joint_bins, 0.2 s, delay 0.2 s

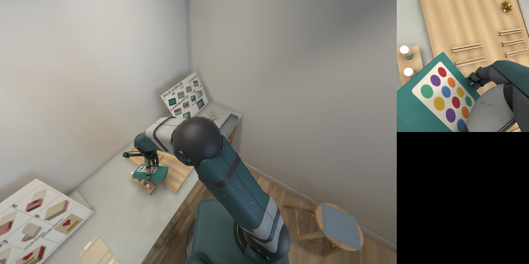R joints -63 37 99 41 52, 256 473 133, -57 -8 -82, 80 18 -58, 96, tips 15 -18 119, 21 111 121, 4 111 122. Torso joints 689. Base. Head 9 51. Camera 15 185 815, 62 10 -78, 16 -99 0

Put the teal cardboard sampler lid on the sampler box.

120 126 132 111 94 255 128 128 128 128 128 128 128 128 128 128 128 128 128 128 128
